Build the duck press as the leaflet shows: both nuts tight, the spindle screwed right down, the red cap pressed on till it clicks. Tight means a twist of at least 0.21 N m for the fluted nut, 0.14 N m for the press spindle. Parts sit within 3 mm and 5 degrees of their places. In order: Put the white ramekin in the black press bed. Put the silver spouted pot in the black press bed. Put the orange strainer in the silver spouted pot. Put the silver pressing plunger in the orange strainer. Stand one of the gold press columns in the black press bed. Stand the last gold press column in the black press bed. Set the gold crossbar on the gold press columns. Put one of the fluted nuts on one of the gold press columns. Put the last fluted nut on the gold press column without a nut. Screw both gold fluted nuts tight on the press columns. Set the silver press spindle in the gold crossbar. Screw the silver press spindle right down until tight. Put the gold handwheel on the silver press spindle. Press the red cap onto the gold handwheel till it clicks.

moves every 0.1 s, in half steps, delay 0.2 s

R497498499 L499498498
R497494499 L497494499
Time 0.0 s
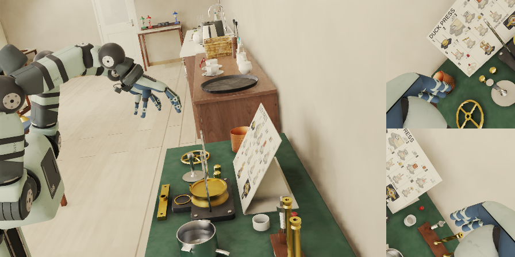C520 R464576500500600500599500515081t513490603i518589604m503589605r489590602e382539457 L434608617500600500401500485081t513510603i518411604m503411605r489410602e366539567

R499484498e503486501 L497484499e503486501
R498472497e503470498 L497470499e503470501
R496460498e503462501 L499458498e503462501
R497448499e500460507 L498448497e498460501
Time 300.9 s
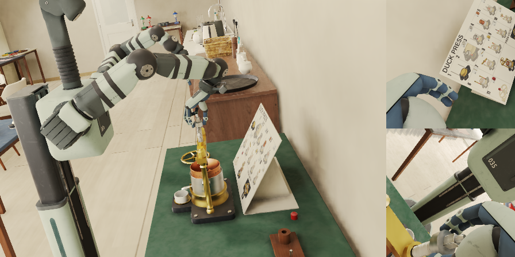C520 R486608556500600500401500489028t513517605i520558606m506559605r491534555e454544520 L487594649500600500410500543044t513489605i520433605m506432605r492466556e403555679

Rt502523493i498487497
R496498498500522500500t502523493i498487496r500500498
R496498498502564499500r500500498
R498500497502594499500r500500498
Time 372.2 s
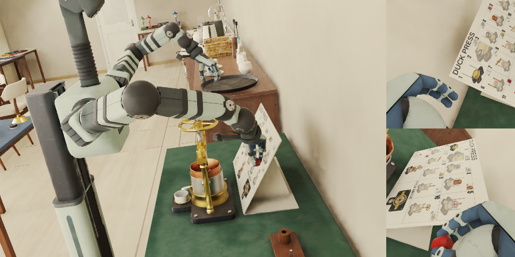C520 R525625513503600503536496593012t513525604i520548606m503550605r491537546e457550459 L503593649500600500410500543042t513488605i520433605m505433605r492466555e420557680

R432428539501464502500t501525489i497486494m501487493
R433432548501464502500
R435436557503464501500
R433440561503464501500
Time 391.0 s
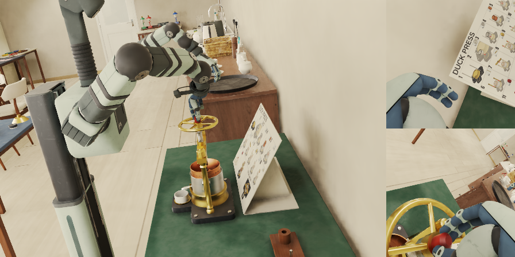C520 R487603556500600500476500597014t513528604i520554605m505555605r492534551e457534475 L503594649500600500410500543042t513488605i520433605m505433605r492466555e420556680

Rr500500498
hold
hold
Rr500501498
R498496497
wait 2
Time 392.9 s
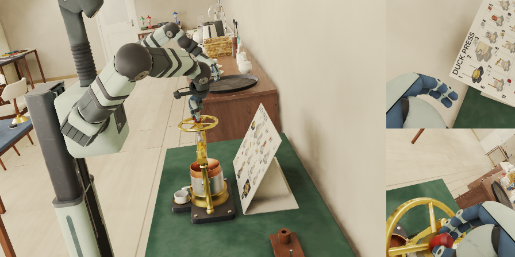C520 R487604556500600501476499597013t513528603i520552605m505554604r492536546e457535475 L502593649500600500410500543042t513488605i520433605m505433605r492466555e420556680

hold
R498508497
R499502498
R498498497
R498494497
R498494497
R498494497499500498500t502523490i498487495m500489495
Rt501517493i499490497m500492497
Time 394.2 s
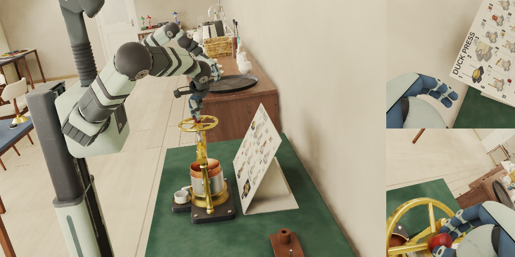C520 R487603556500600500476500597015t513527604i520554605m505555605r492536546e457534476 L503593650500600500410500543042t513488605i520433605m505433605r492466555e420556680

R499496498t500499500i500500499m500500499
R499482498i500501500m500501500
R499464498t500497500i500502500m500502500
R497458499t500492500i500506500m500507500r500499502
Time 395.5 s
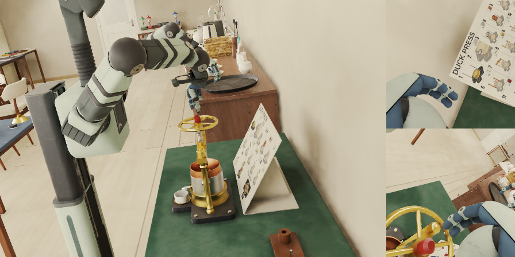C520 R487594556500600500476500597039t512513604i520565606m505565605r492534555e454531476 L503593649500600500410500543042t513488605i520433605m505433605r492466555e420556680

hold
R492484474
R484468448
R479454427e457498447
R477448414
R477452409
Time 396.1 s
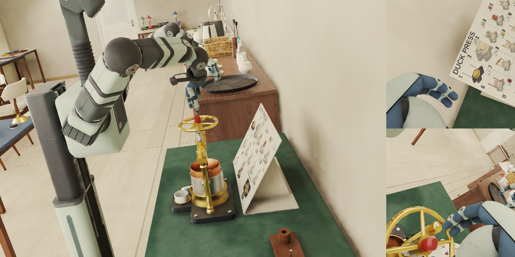C520 R485590549501600500476500597039t512513604i520565606m505565605r492534555e447530468 L503594650500600500410500543042t513488605i520433605m505433605r492466555e420557680

R476462412
R479484427
R484506445
R491510470
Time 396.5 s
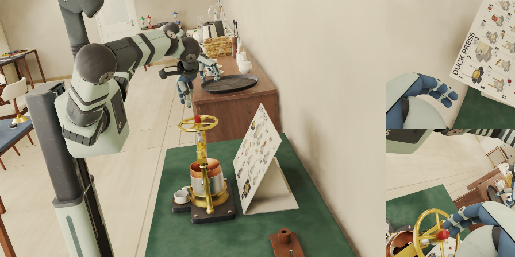C520 R480580530501600501476500597039t512513604i520565606m505565605r492534555e435530457 L503593649500600500410500543042t513488605i520433605m505433605r492466555e420557680

hold
hold
R497498499
hold
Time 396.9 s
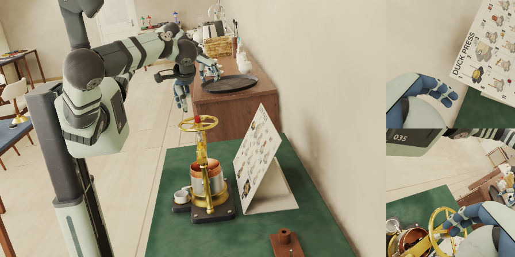C520 R479582524500600500476500597039t512513604i520565606m505565605r492534555e433531455 L503593649500600500410500543042t513488605i520433605m505433605r492466555e420556680

hold
hold
hold
hold
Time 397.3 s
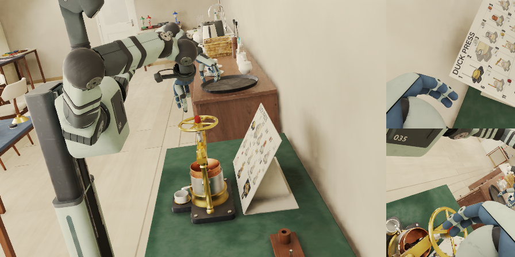C520 R479582524500600500476500597039t512513604i520565606m505565605r492534555e433531455 L503593649500600500410500543042t513488605i520433605m505433605r492466555e420557680

hold
hold
hold
hold
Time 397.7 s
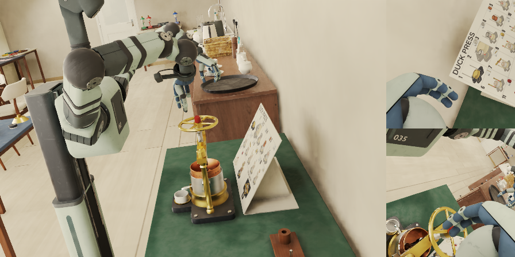C520 R479582524500600500476500597039t512513604i520565606m505565605r492534555e433531455 L503593649500600500410500543042t513488605i520433605m505433605r492466555e420557680

hold
hold
hold
hold
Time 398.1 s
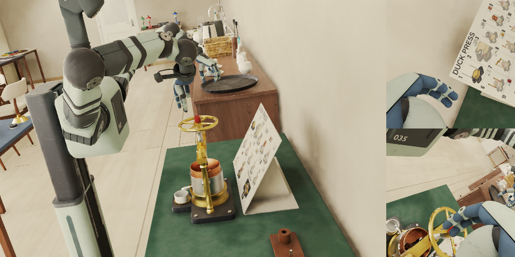C520 R479582524500600500476500597039t512513604i520565606m505565605r492534555e433531455 L503593649500600500410500543042t513488605i520433605m505433605r492466555e420557680

done
